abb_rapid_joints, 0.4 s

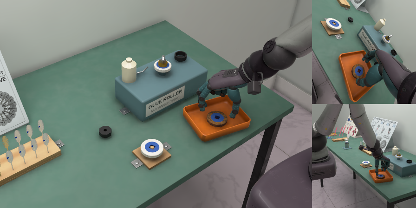R joints 59 45 48 127 3 0 -65, 441 -10 44, 0 0 -100, 81 59 0, 65, tips 15 6 124, 24 87 126, 7 87 126, -10 40 66, -21 39 59. Torso joints 630. Camera -166 581 791, 63 -41 -66, -51 -86 4
MoveAbsJ [58.8,45.0,48.4,127.2,3.0,-0.4,-65.0], vmax, fine, tool0;
g_MoveTo 65.4;
Set_thumb [15.1,6.5,124.4];
Set_index [24.0,86.9,125.7];
Set_middle [6.6,86.7,125.6];
Set_ring [-10.3,40.4,66.1];
Set_little [-21.5,39.4,59.4];
Set_torso [630.0];

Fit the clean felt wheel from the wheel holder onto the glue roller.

MoveAbsJ [59.6,42.8,49.8,127.4,3.7,1.2,-64.0], vmax, fine, tool0;
g_MoveTo 66.9;
Set_thumb [15.1,4.0,124.4];
Set_index [24.0,89.3,125.7];
Set_middle [6.6,89.2,125.6];
Set_ring [-10.3,40.5,66.3];
Set_little [-20.8,38.9,59.4];
